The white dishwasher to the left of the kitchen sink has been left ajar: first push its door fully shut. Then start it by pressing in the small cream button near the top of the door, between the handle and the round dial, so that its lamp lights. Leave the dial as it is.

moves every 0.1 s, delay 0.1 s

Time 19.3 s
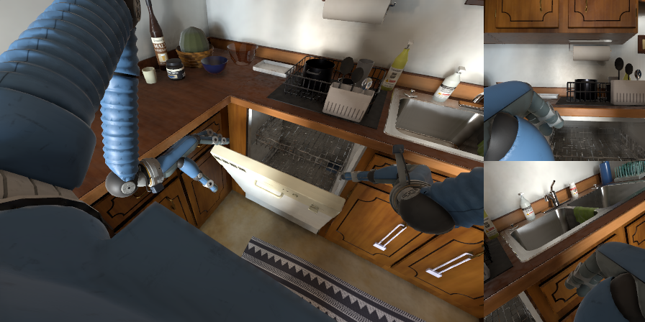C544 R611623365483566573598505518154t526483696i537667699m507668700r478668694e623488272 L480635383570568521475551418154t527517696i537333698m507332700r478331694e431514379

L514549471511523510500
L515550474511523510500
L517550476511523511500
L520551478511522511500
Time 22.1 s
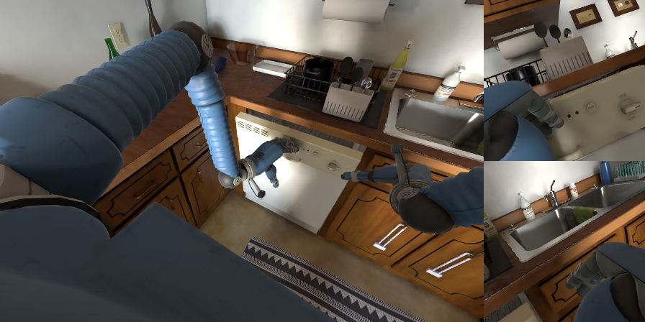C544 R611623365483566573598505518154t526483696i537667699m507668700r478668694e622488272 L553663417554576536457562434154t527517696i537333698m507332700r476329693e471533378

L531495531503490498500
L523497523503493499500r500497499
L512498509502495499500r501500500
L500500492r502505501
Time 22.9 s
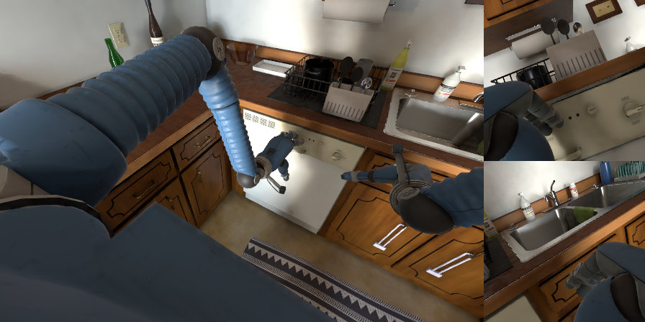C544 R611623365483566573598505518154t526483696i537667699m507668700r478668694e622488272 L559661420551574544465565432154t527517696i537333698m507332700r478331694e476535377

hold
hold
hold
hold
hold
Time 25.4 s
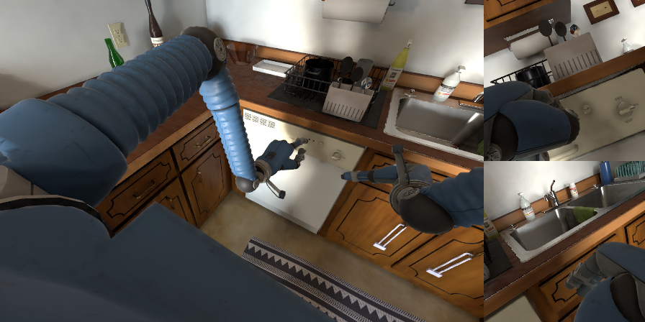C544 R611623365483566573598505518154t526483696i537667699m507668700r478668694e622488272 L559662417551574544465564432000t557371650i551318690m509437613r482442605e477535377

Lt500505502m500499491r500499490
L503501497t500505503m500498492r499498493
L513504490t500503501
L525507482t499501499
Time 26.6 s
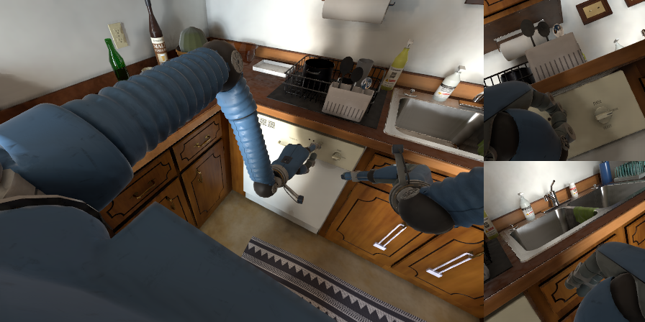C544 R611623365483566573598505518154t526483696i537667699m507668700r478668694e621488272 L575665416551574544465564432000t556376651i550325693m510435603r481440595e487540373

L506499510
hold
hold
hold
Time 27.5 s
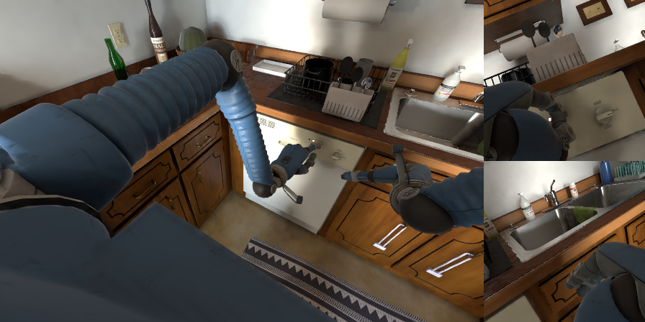C544 R610623365483566573598505518154t526483696i537667699m507668700r478668694e622488272 L571664411551574544465565432000t556376651i551323693m510435603r481440595e485539373

L451497451
L452496456
L456496462e485501506
L468497474e487501505
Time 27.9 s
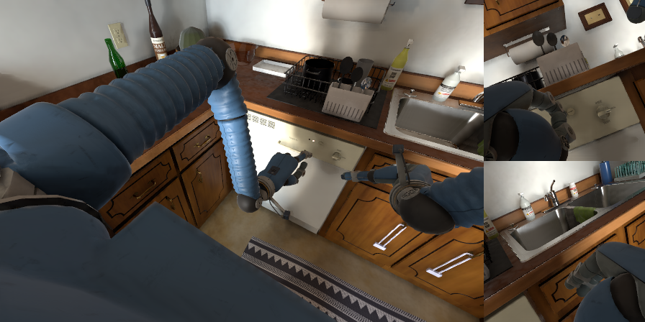C544 R611623365483566573598505518154t526483696i537667699m507668700r478668694e622488272 L556663396551574544465565432000t556376651i550325693m510435603r481440595e482540375

L481499485
hold
hold
hold
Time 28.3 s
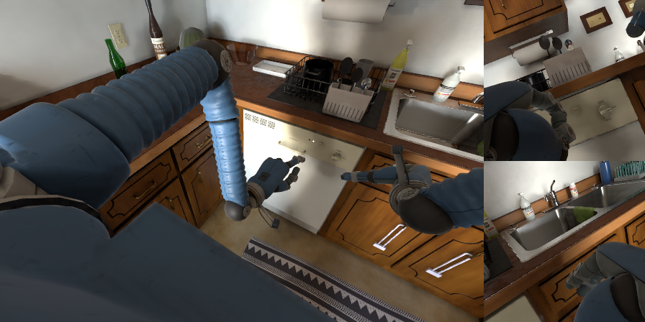C544 R611624365483566573598505518154t526483696i537667699m507668700r478668694e622489272 L550663391551574544465565432000t556376651i550325693m510435603r481440595e480541376

hold
hold
hold
hold
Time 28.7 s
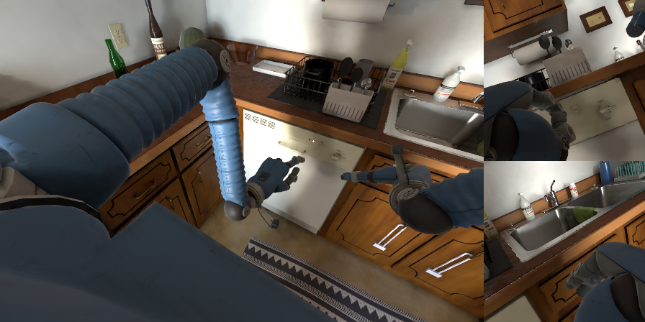C544 R611624365483566573598505518154t526483696i537667699m507668700r478668694e622489272 L550663391551574544465565432000t556376651i550325693m510435603r481440595e480540376

hold
hold
hold
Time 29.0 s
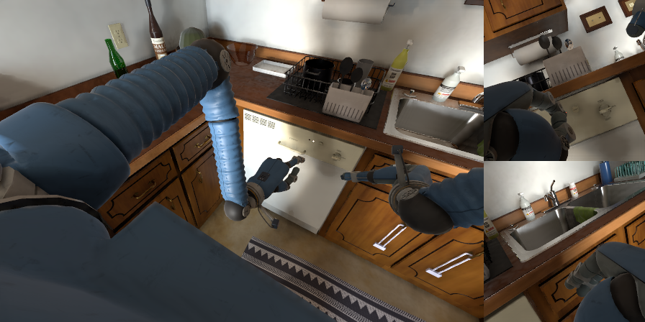C544 R611624365483566573598505518154t526483696i537667699m507668700r478668694e622489272 L550663391551574544465564432000t556376651i550325693m510435603r481440595e480540376

hold
hold
hold
hold
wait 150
done
